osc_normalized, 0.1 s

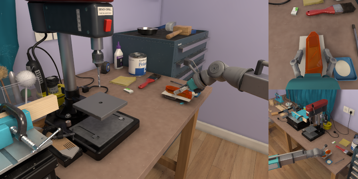R 801 357 798, 55 55 -63, 70 -71 -1, 56. Camera 96 685 1138, 90 -16 -41, -17 -99 2

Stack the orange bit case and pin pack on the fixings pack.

[0.011, 0.028, 0.026, 0.030, -0.029, 0.000, -0.59]
